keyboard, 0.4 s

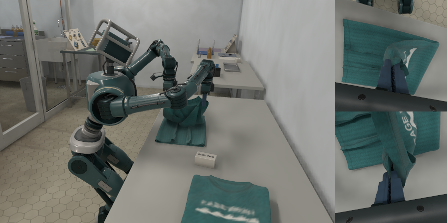R 210 485 1348, 1 100 6, 14 -6 99, 3. L 19 484 1380, 1 100 6, 14 -6 99, 4. Base. Camera 1468, 1 37 93, 100 -3 0

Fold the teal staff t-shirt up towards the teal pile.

R> a4 f19 s27 i3 x3 L> a5 f19 s28 i3 x4
